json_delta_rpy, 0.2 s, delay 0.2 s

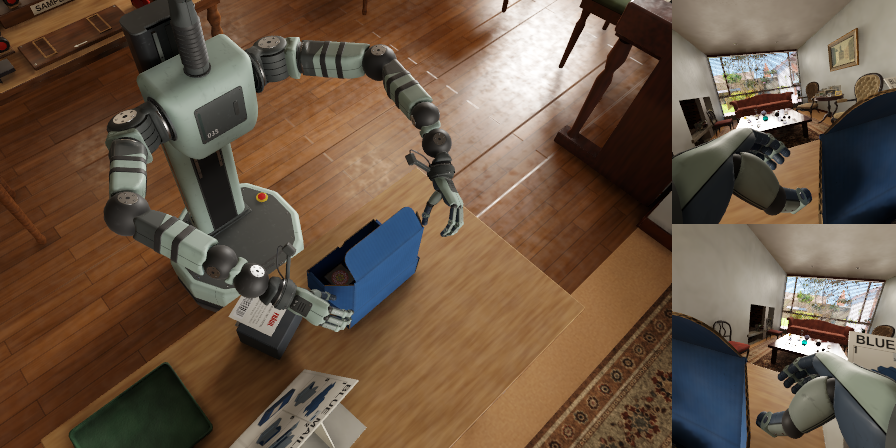R 725 -109 968, 21 70 -69, 97 -5 24, 44, tips 13 11 105, 18 68 105, 4 68 105, -10 68 102. L 720 193 969, 23 -69 -69, -97 -7 -25, 44, tips 13 -11 104, 17 -67 105, 3 -68 105, -10 -69 102. Base. Camera 1063 -432 2017, -40 36 -84, 66 75 1

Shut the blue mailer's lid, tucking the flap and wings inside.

{"right": {"grip": 0.54}, "left": {"rotation": {"roll": 0.0, "pitch": 0.1, "yaw": -0.2}, "grip": 0.54}}
